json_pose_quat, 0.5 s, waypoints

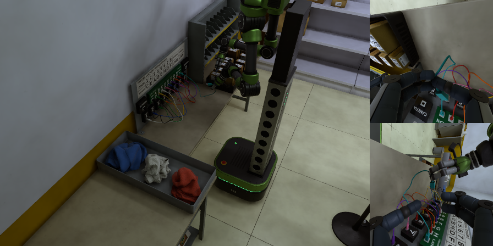R 375 -74 228, -13 90 -41, -24 37 90, 33, tips 0 -26 130, 12 24 131, -12 25 131. L 337 29 170, 47 -42 -78, 21 91 -37, 0, tips 0 9 128, 12 -3 130, -12 -1 131. Base. Camera -375 1806 1490, 35 -65 -67, -88 -48 1
{"right": {"position": [0.375, -0.074, 0.228], "rotation": [0.011, -0.138, 0.828, 0.543], "gripper": 0.033, "thumb": [0.000, -0.026, 0.130], "index": [0.012, 0.024, 0.131], "middle": [-0.012, 0.025, 0.131]}, "left": {"position": [0.337, 0.029, 0.170], "rotation": [0.260, 0.056, 0.941, -0.210], "gripper": 0.000, "thumb": [0.000, 0.009, 0.128], "index": [0.012, -0.003, 0.130], "middle": [-0.012, -0.001, 0.131]}, "base": [0.000, 0.000, 0.000]}

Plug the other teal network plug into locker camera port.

{"right": {"position": [0.382, -0.055, 0.218], "rotation": [-0.007, -0.135, 0.819, 0.558], "middle": [-0.012, 0.024, 0.130]}, "left": {"position": [0.335, 0.012, 0.171], "rotation": [0.261, 0.112, 0.935, -0.214], "thumb": [0.000, 0.005, 0.127], "index": [0.012, -0.001, 0.128], "middle": [-0.012, 0.004, 0.128]}}
